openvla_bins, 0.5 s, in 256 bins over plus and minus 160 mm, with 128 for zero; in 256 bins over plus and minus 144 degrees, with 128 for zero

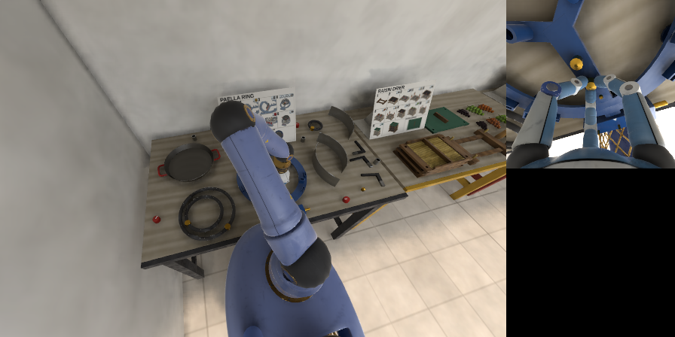R 113 88 882, 0 59 81, 72 56 -41, 12, tips 0 -14 147, 13 7 146, -11 6 146. Base. Camera 808, 0 -59 -81

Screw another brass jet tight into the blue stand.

128 128 128 128 128 129 44 128 117 130 138 134 131 117 135 131 128 128 128
